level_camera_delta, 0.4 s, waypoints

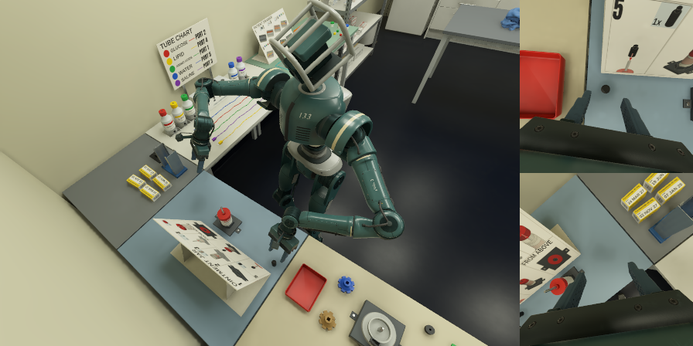R -349 808 709, -37 91 -18, -44 0 90, 75. L -14 981 359, -29 91 -28, -69 0 73, 54. Base. Camera 1060, -7 78 62, 100 8 0

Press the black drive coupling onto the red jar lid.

R488495519499490505500 L500500500 B500500500
